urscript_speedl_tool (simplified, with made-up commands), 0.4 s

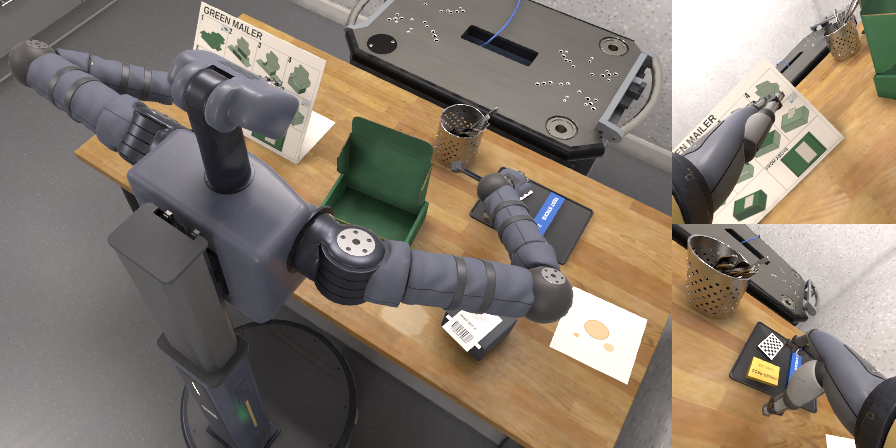R 401 1189 861, 7 99 10, 63 -12 77, 95, tips 15 -8 124, 21 102 125, 4 102 125, -13 103 121, -28 100 104. L -213 1144 1093, 21 96 16, -75 26 -60, 29, tips 55 -104 74, 27 -144 97, 4 -153 102, -18 -145 98, -40 -123 86. Base. Camera 2063, 0 83 55, 100 0 0

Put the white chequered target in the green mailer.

right: speedl(in_tool([0.004, 0.216, 0.091, 0.23, -0.05, 0.51]), a=5)
right: rq_move(2)
right: set_thumb([0.000, 0.000, 0.000])
right: set_index([0.000, 0.000, 0.000])
right: set_middle([0.000, 0.000, 0.000])
right: set_ring([0.000, 0.000, 0.000])
right: set_little([0.000, 0.000, 0.000])
left: speedl(in_tool([-0.026, 0.046, -0.013, 0.00, 0.00, 0.00]), a=5)
left: rq_move(178)
left: set_thumb([0.000, 0.000, 0.000])
left: set_index([0.000, 0.000, 0.000])
left: set_middle([0.000, 0.000, 0.000])
left: set_ring([0.000, 0.000, 0.000])
left: set_little([0.000, 0.000, 0.000])
set_base([0.000, 0.000, 0.000])
